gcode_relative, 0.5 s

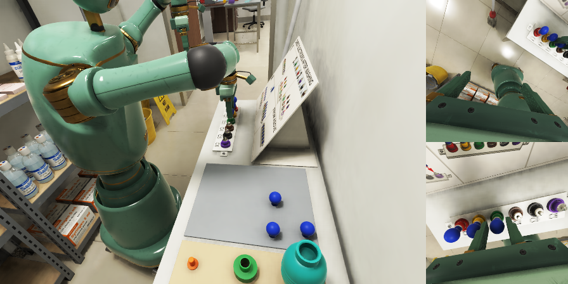R 507 -16 58, 1 0 -100, -29 -96 0, 38. L 374 227 249, 0 0 -100, 0 -100 0, 110. Camera 410 -754 489, 2 79 -61, 99 -10 -11

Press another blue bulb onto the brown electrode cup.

T1 G91 G1 X0.0 Y-2.6 Z26.2
